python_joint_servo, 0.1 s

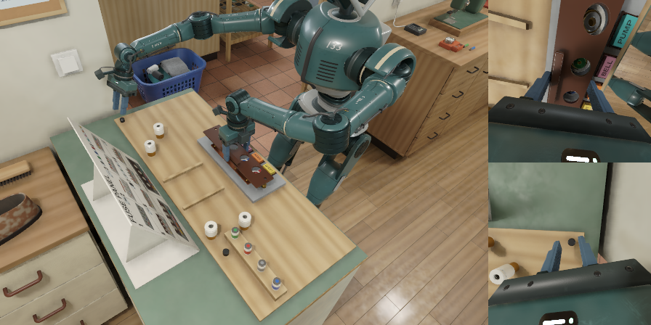R joints 76 45 -80 46 -91 63 -16, 649 -430 71, 35 9 -93, 26 -97 0, 33. L joints 88 14 -101 95 -93 79 -8, 419 0 71, 0 0 -100, -100 -1 0, 69. Torso joints 429. Base. Camera 910 639 873, -44 -53 -73, -80 59 5
right.servo_j([1.329, 0.782, -1.394, 0.801, -1.596, 1.098, -0.280])
right.gripper.move(0.033)
left.servo_j([1.537, 0.249, -1.767, 1.658, -1.619, 1.373, -0.146])
left.gripper.move(0.069)
torso.move(0.429)
base.move(0.000, 0.000, 0.000)

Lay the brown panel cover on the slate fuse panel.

left.servo_j([1.518, 0.242, -1.779, 1.643, -1.637, 1.357, -0.150])
left.gripper.move(0.054)
